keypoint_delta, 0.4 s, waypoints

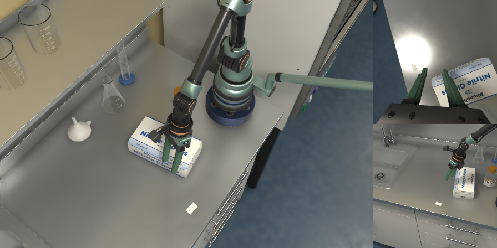R -35 969 484, -18 95 -25, -55 12 83, 39. Camera 1100, 1 84 54, 100 -1 0

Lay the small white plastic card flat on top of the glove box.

R541584392550519564528506546
